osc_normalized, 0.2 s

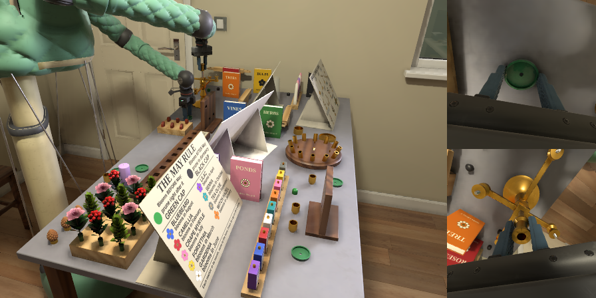R 769 312 227, 0 0 -100, -100 -8 0, 25. L 615 147 16, 0 0 -100, 65 76 0, 54. Base. Camera 81 -1552 750, 36 81 -47, 92 -40 0

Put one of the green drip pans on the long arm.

[0.001, -0.001, -0.032, 0.000, 0.000, 0.000, 0.71, 0.000, 0.000, 0.000, 0.000, 0.000, 0.000, 0.18, 0.000, 0.000, 0.000]
